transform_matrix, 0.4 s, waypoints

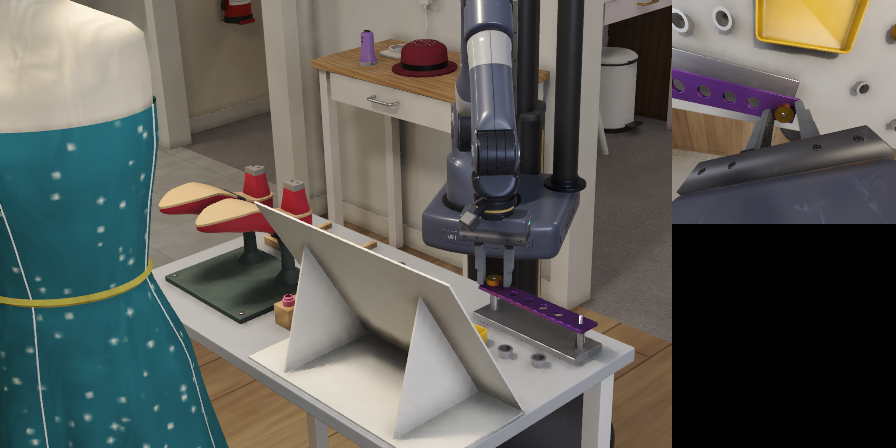R 476 125 873, 0 0 -100, 2 -100 0, 33. Camera 2017 480 1663, -85 -35 -40, -36 93 -6
matrix: 1.000 0.024 -0.004 0.476 0.024 -1.000 -0.003 0.125 -0.004 0.003 -1.000 0.873; gripper: 0.033

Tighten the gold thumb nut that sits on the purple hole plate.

matrix: 1.000 0.024 0.003 0.476 0.024 -1.000 -0.001 0.125 0.003 0.001 -1.000 0.874; gripper: 0.021
